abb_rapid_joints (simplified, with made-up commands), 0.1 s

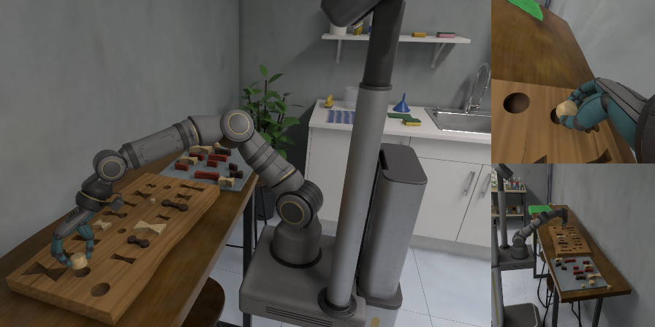R joints 15 42 62 81 -28 42 -1, 509 308 77, -12 11 -99, 68 74 0, 25, tips 13 20 104, 20 58 105, 6 58 105. Torso joints 590. Base. Camera 1 746 580, 24 -87 -43, -96 -27 1
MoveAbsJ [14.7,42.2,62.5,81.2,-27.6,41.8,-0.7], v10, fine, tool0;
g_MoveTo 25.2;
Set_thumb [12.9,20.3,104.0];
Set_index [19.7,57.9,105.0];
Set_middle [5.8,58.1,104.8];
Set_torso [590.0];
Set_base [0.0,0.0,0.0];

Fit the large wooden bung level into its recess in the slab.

MoveAbsJ [15.5,41.6,62.3,84.0,-28.1,38.8,-0.4], v150, fine, tool0;
g_MoveTo 10.2;
Set_thumb [13.9,35.2,100.0];
Set_index [18.8,50.7,103.1];
Set_middle [5.5,49.7,101.8];
